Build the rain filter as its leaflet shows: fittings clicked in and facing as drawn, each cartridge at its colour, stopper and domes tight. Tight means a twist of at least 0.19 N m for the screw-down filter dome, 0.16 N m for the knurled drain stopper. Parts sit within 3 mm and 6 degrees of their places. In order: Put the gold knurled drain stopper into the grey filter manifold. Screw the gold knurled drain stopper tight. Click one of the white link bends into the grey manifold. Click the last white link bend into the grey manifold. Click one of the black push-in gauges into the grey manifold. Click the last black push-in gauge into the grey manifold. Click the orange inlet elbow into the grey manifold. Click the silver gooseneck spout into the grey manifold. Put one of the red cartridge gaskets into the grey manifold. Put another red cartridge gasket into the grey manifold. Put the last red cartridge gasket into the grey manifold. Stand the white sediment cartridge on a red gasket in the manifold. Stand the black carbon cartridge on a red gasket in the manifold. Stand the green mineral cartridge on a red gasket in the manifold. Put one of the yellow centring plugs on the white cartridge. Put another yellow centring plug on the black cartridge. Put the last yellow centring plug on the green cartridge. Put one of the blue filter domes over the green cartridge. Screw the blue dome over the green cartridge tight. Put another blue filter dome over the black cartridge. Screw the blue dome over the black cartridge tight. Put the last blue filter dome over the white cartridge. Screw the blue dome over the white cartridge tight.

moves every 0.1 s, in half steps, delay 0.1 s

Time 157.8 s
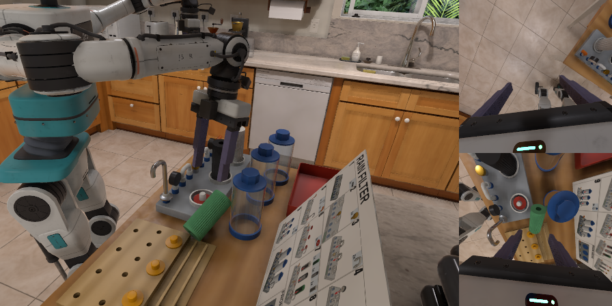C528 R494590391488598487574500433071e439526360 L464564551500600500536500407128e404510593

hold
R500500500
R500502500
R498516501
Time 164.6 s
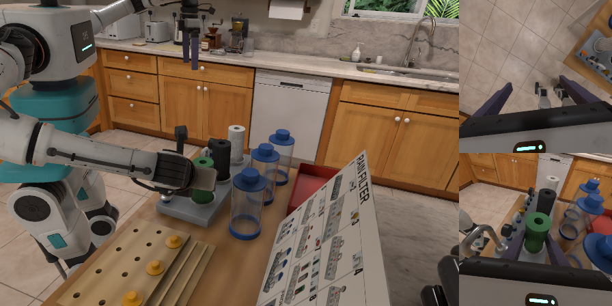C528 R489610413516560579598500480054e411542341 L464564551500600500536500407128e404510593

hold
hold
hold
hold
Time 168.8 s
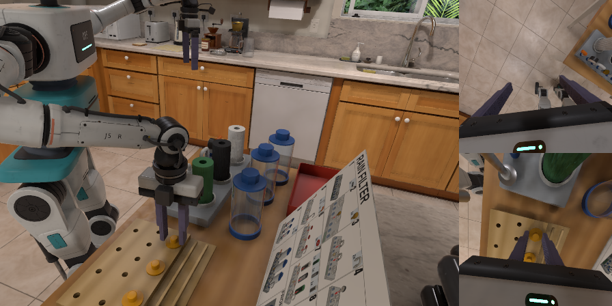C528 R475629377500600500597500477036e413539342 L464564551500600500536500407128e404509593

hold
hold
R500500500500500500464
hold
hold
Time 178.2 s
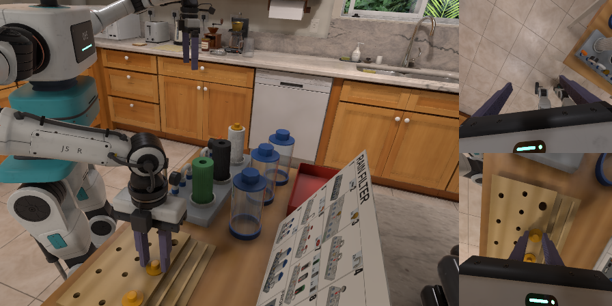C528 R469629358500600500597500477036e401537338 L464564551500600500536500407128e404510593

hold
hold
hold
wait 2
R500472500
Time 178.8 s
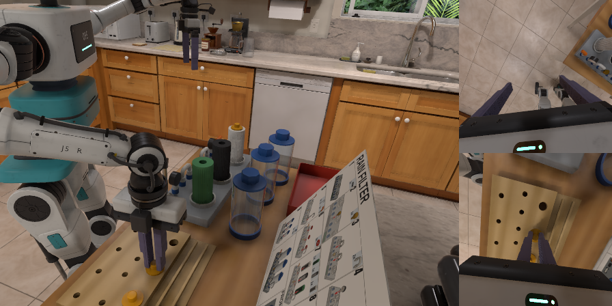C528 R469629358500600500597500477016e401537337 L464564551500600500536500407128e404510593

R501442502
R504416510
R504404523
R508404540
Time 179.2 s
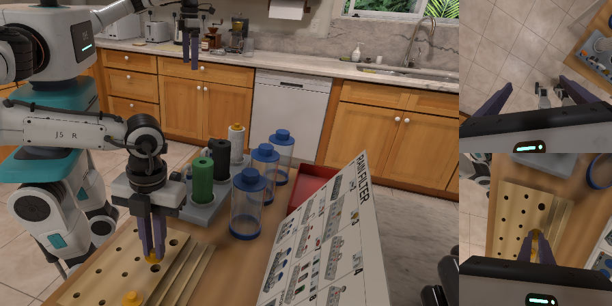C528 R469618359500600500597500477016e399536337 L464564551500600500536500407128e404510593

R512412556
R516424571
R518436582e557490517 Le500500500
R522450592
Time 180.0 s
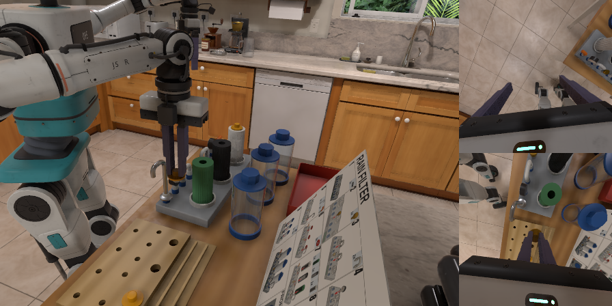C528 R477589391500600500597500477016e420533345 L464564551500600500536500407128e404510593

R535488602502502499500e573482556
R537494600
R540498601
R544502600
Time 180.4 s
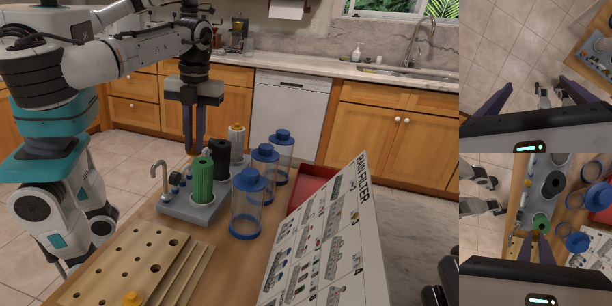C528 R485586413500600500597500476016e436530357 L464564551500600500536500407128e404510593

R547504597
R549506590
R548508583
R538512559
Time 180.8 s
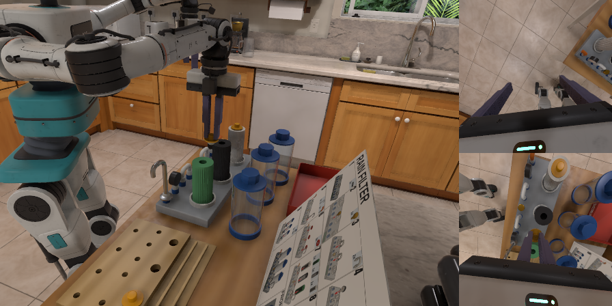C528 R495587434499600500597501476016e450529375 L464564551500600500536500407128e404510593

R527514535502502499500
R515510514
hold
hold
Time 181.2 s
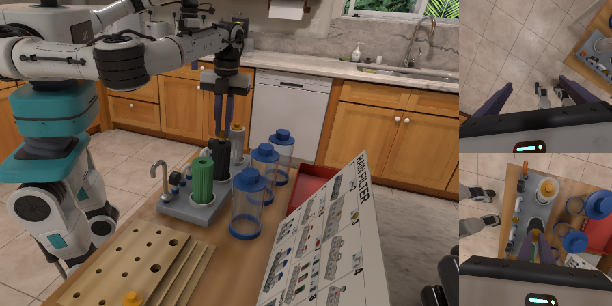C528 R501589444499600500597501475016e455530385 L464564551500600500536500407128e404510593

hold
R500510500
R498522501e500500500
R498526501e500502500
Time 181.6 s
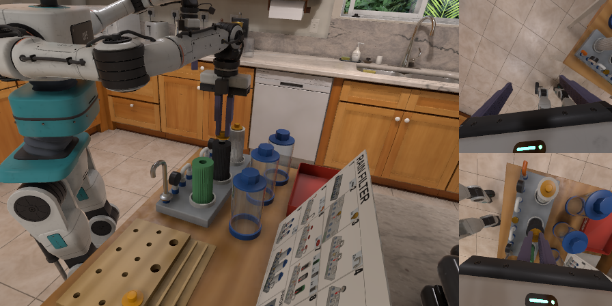C528 R501591444499600500597501475016e455531385 L464564551500600500536500407128e404510593

R500520500e499510496
R500512500e499508496
hold
hold
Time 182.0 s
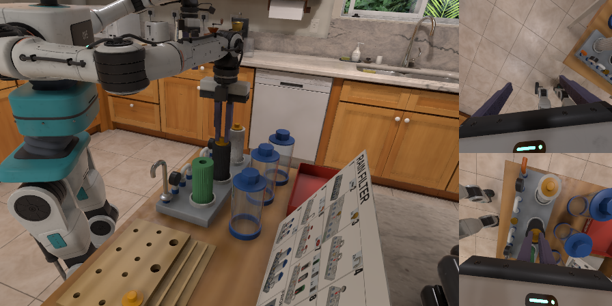C528 R501594444500600501597500475016e455532385 L464564551500600500536500407128e404509593

hold
R500502500500500500520
hold
hold
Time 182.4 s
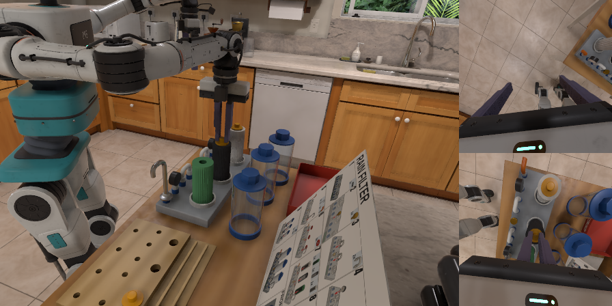C528 R501594444500600500597500475016e454532384 L464564551500600500536500407128e404509594

hold
hold
hold
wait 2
R497476497
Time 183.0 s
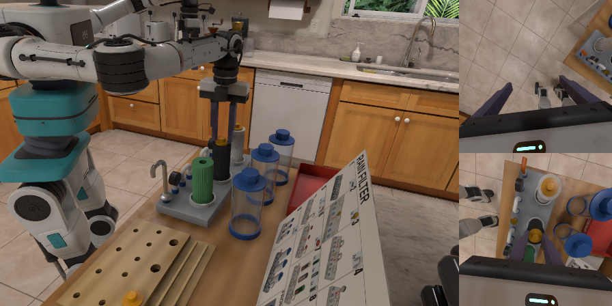C528 R501595444500600500597500475036e454532384 L464564551500600500536500407128e404509594

R495454491
R485450473
R474462451
R464482425
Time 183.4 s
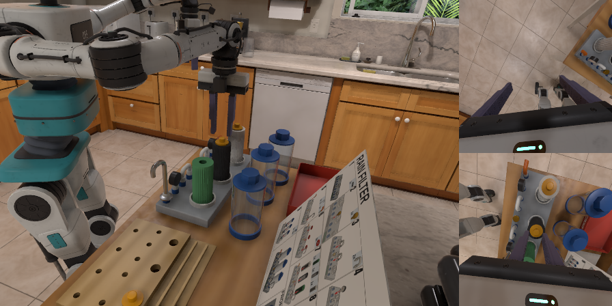C528 R499587441500600500597500475036e453529382 L464564551500600500536500407128e404509594

R457498410
R453514403
R453522403e435506419
R456528403
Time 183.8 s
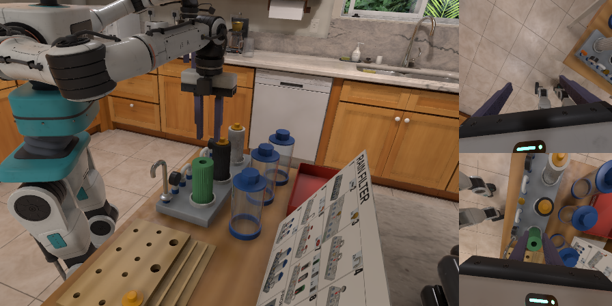C528 R490586423501600501597499475036e443530365 L464564551500600500536500407128e404509594

R459530404
R459534404
R460538405
R463538405498502501500
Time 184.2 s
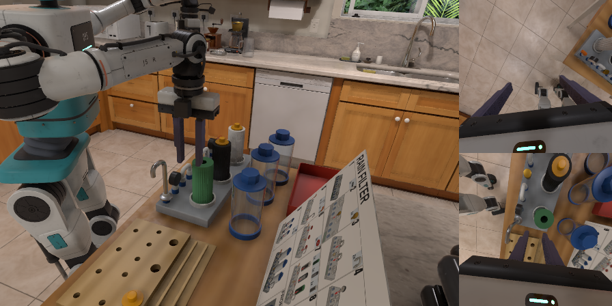C528 R480594399501600501597500475036e422534346 L464564551500600500536500407128e404510593

R464540404
R464542404
R467542404
R470542404
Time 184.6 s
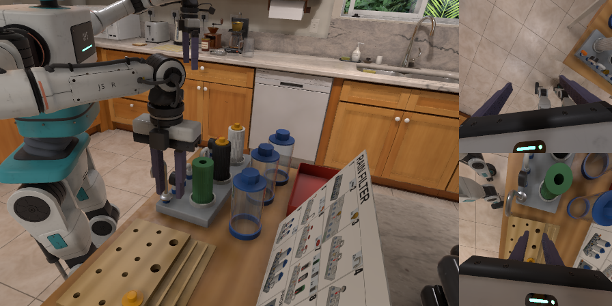C528 R473601381500600501597500474036e409536340 L464564551500600500536500407128e404510593

R470544404
R473544405
R477544403
R480544406
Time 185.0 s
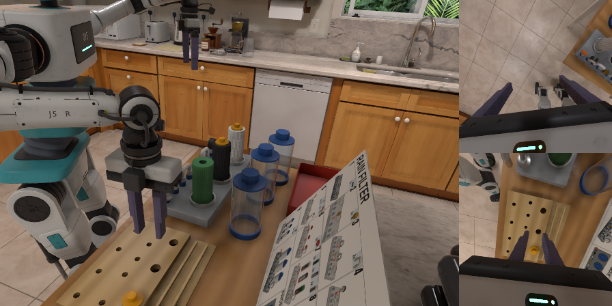C528 R466611360500600501597500474036e395536336 L464564551500600500536500407128e404510593

R482544412
R489536433
R496528459
R500516482
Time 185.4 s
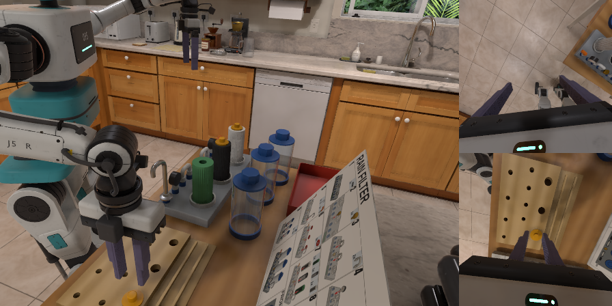C528 R462620341500600501597500474036e390535336 L464564551500600500536500407128e404510593

hold
R500500500498502501500
hold
R500500500500500500500
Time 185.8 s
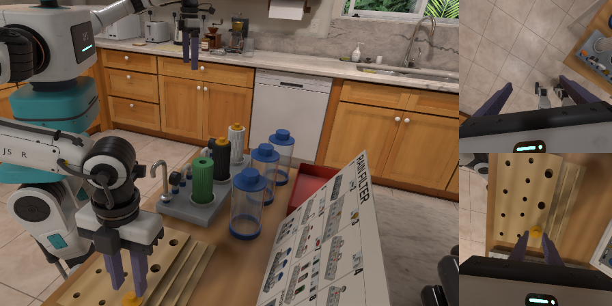C528 R462622339499600500596501473036e390535336 L464564551500600500536500407128e404510593

hold
hold
R500514500
R501528502
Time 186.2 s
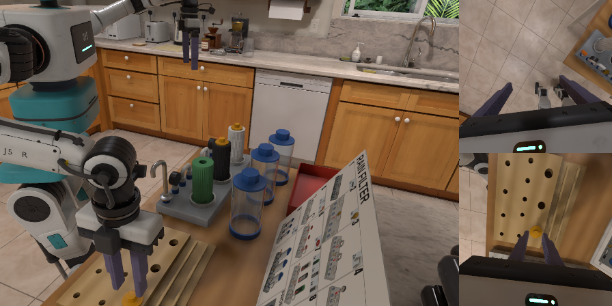C528 R462622339500600500596501473036e390535336 L464564551500600500536500407128e404510593

R501532502
R500526500
R500516500
hold
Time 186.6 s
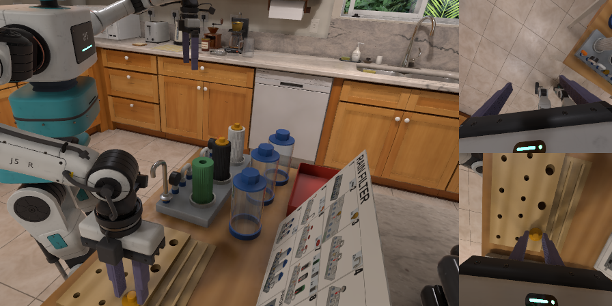C528 R462628339499600500596501473036e392536336 L464564551500600500536500407128e404510593

hold
hold
R500500500500500500464
hold
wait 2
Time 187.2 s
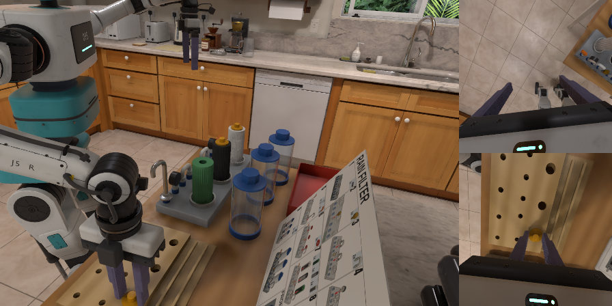C528 R462629339499600500596501473030e392536336 L464564551500600500536500407128e404510593

hold
R500500500
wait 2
R500482503
R499466508
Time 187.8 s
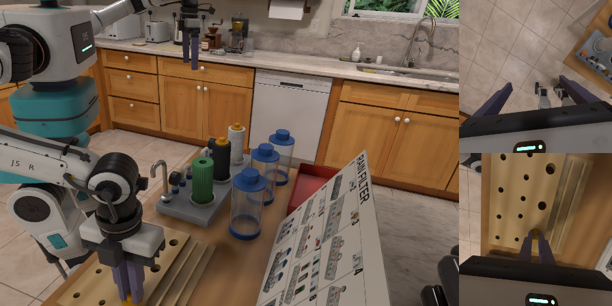C528 R462629339499600500596501473015e392536336 L464564551500600500536500407128e404510593

R501460528
R503460553
R510456573
R515450585
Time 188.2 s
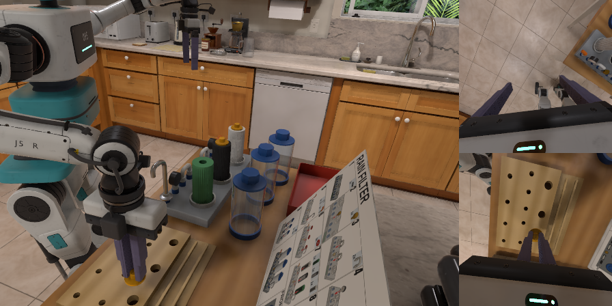C528 R463620347500600500596500473015e390535336 L464564551500600500536500407128e404510593

R521446591
R523446591
R526448591
R531450590e564498516
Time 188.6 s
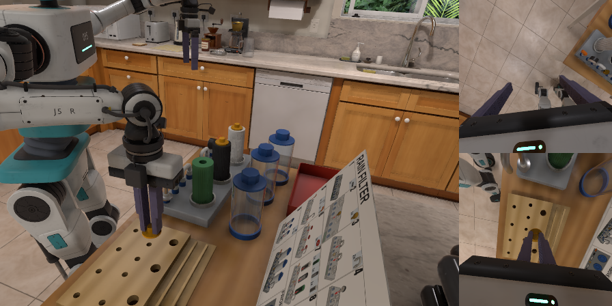C528 R468608367500600500596500473015e397536337 L464564551500600500536500407128e404510593

R534450587e569490522 Le498496501
R535450589
R538450589
R539454588
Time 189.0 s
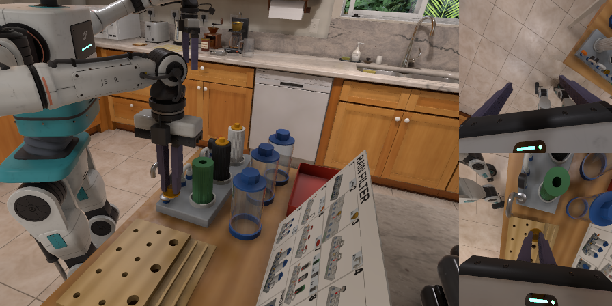C528 R475597386499600500596500473015e413534341 L464564551500600500536500407128e403509593

R542458588
R544462587
R544472581e568484554
R539484569e552482548
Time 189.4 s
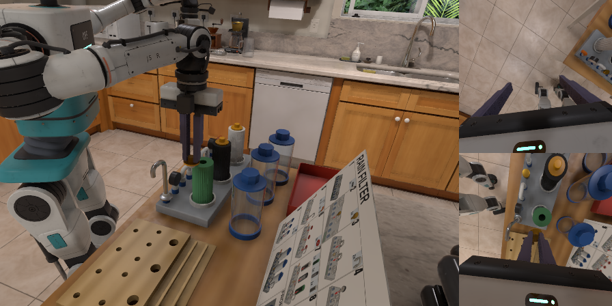C528 R484588405499600500596501473015e430532352 L464564551500600500536500407128e404509593

R525504544e533496532
R513518521e515510514
R505516506e503502503
Re500502500
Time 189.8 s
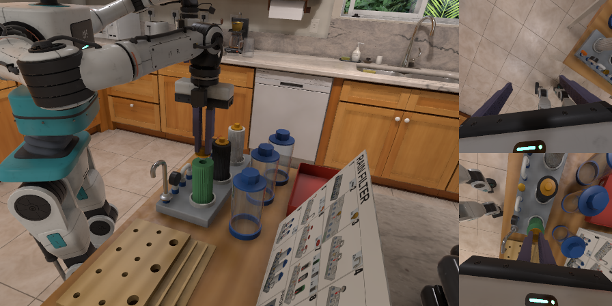C528 R489589414499600500596501473015e439531359 L464564551500600500536500407128e403509594

hold
hold
R499512498
R497522500
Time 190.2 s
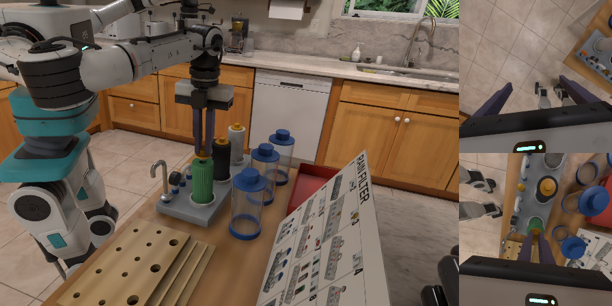C528 R489589414500600500596500473015e438531359 L464564551500600500536500407128e403509593

R500524500
R500522500
R500514500
hold
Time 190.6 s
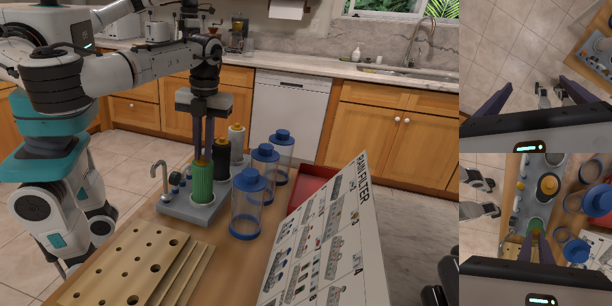C528 R489594414500600500596500473015e438533359 L464564551500600500536500407128e403509593

hold
R500502500500500500521
hold
hold
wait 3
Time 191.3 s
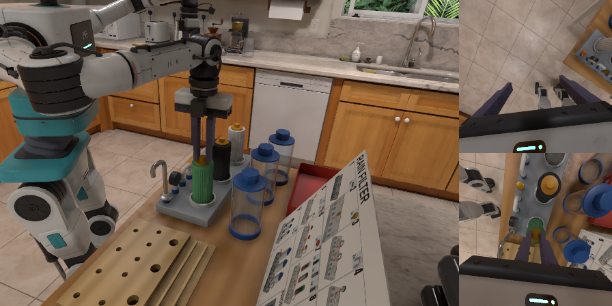C528 R489595414500600500596500473032e438533359 L464564551500600500536500407128e403509593

hold
hold
R500478500
R500456500
R500450500
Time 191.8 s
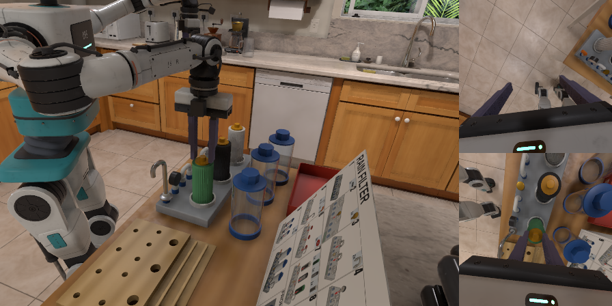C528 R489593414500600500596500473036e438533359 L464564551500600500536500407128e403509593

R500456500
R500474500
hold
hold
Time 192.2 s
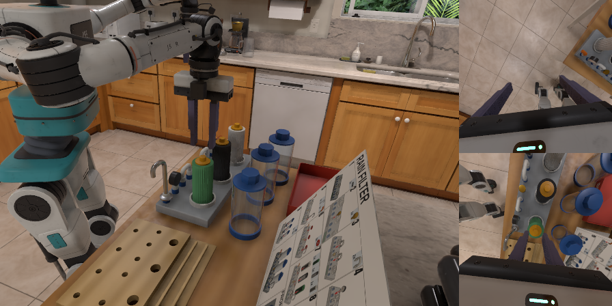C528 R489584414500600500596500473036e439530360 L464564551500600500536500407128e403509593

hold
B502500505
B509500519
R501500502 B517500537
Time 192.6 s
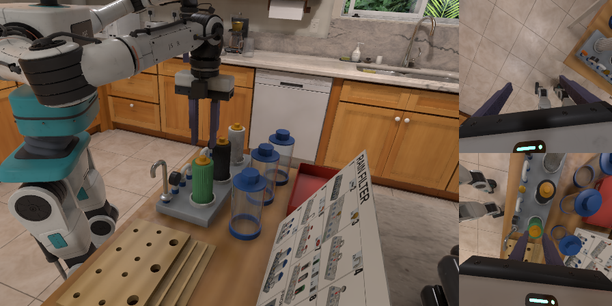C528 R490584415500600500597500475036e439530360 L464564552501600500537500407128e403509594

R504502505 B523501551
L501502504 B524502555
R500500503 B522501549
B515500535
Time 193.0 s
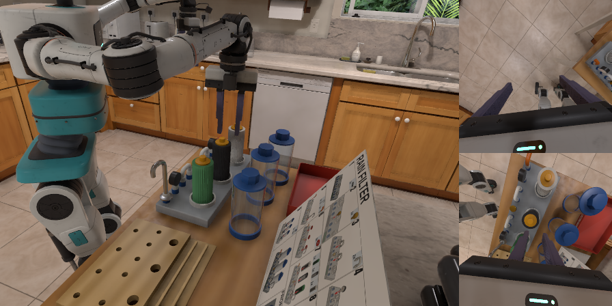C528 R507584438499600500599501489036e462530374 L460564569500600500550500414128e394509600

B507500517
R499498493 L500498494
hold
hold
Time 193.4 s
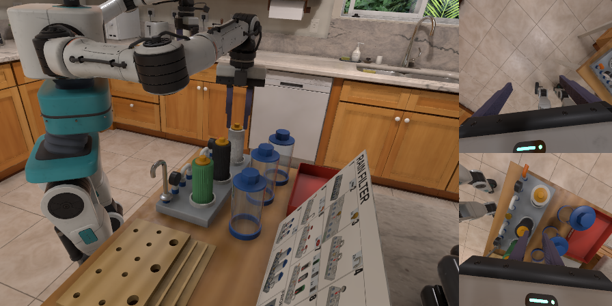C528 R511584445500600500600500494036e473530382 L458564574501600500554500416128e390509603

hold
hold
hold
hold
R502500496500490500526
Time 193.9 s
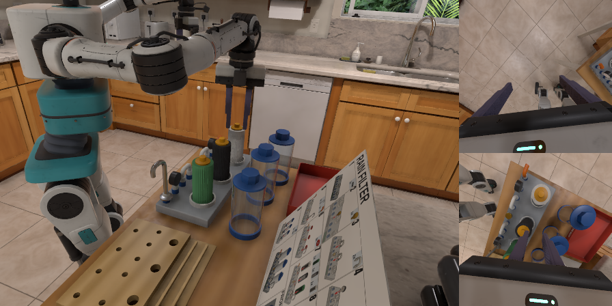C528 R511584445500600500600500494036e472530382 L458564573500600500554500416128e390509603

R502498490500480500500
R505498472500474500500
R508500454500468500500
R510502436500464500500
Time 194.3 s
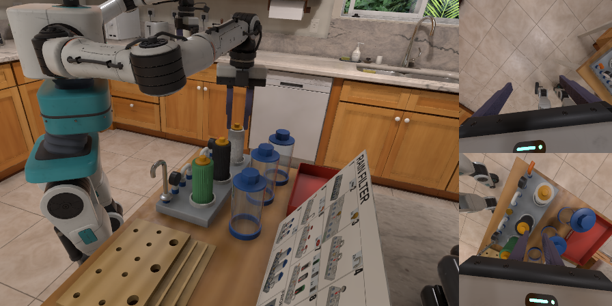C528 R511584442500600500600500507037e471530380 L458564574500600500554500416128e390509603

R513502423500464500500
R513502412500464500500
R515504405500464500500
R517506403500464500500
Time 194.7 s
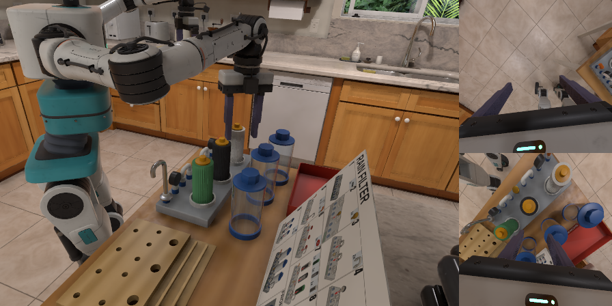C528 R514584426500600500594500533062e465532371 L458564574500600500554500416128e390509603

R517506406500464500500
R514504416499464498500
R512504426499464498500
R510504441499466498500
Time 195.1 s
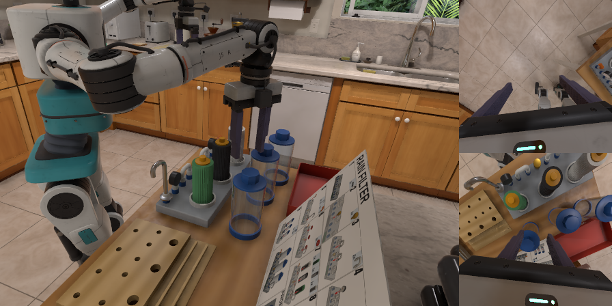C528 R517585406500600501582500558062e457533363 L458564573500600500554500416128e390509603

R507504457500468500500
R504506478500476500500
R502508493499484498500
R502506499
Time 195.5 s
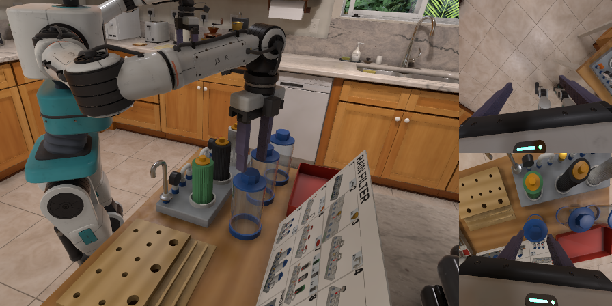C528 R519586396500600501566500575062e454533361 L458564573500600500554500416128e390509603

hold
hold
R498518501
R498534501
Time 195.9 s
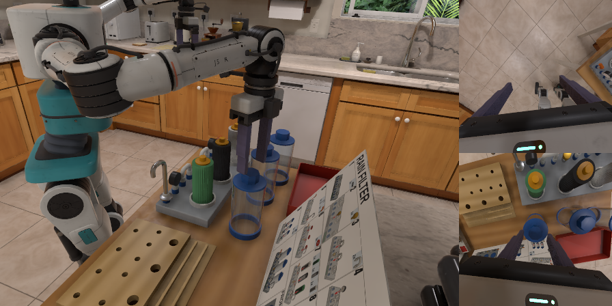C528 R519587396500600500564500577062e454533360 L458564573500600500554500416128e390509603

R498538501e497500497
R500532500
R500520500
R500508500
